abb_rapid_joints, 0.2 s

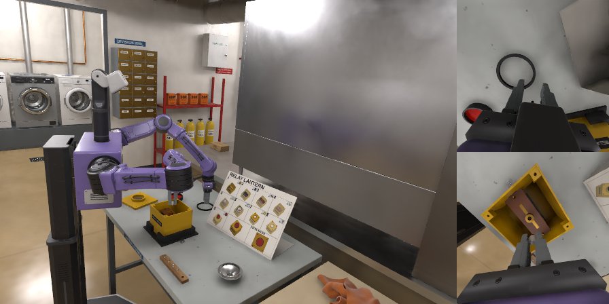R joints 102 35 80 126 -53 -100 -144, 352 -59 174, 0 -2 -100, 100 -10 0, 15. L joints 115 9 27 77 -24 -56 39, 576 147 65, 0 0 -100, -16 -99 0, 36. Torso joints 744. Base. Camera 148 -1345 809, 33 90 -28, 95 -32 8
T_ROB_R: MoveAbsJ [101.8,34.7,80.1,125.7,-53.3,-99.6,-143.9], vmax, fine, tool0;
T_ROB_R: g_MoveTo 15.1;
T_ROB_L: MoveAbsJ [115.1,8.5,27.1,77.0,-23.7,-56.5,38.6], vmax, fine, tool0;
T_ROB_L: g_MoveTo 36.0;
Set_torso [744.3];
Set_base [0.0,0.0,0.0];

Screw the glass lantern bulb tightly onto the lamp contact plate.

T_ROB_R: MoveAbsJ [94.8,30.3,81.8,122.8,-58.9,-99.8,-158.8], vmax, fine, tool0;
T_ROB_R: g_MoveTo 9.6;
T_ROB_L: MoveAbsJ [115.4,8.4,27.1,77.1,-23.5,-56.7,38.8], vmax, fine, tool0;
Set_torso [742.4];
Set_base [-0.1,0.0,0.0];
